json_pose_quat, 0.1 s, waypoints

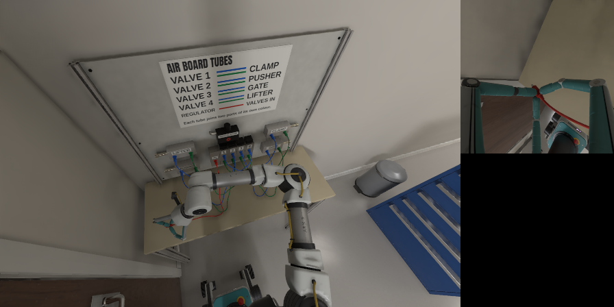R 464 187 87, 7 59 -81, -9 -80 -59, 9, tips 0 -8 166, 11 5 167, -11 4 167. Base. Head -16 53. Camera 219 -25 865, 57 -17 -80, -28 -96 0
{"arm": {"position": [0.464, 0.187, 0.087], "rotation": [0.310, -0.949, 0.055, -0.020], "gripper": 0.009, "thumb": [0.000, -0.008, 0.166], "index": [0.011, 0.005, 0.167], "middle": [-0.011, 0.004, 0.167]}, "base": [0.000, 0.000, 0.000], "head": [-0.287, 0.930]}

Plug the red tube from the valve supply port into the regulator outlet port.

{"arm": {"position": [0.469, 0.154, 0.156], "rotation": [0.327, -0.919, 0.209, -0.073], "gripper": 0.000, "thumb": [0.000, -0.008, 0.165], "index": [-0.001, 0.003, 0.161], "middle": [0.001, 0.003, 0.161]}, "head": [-0.288, 0.931]}
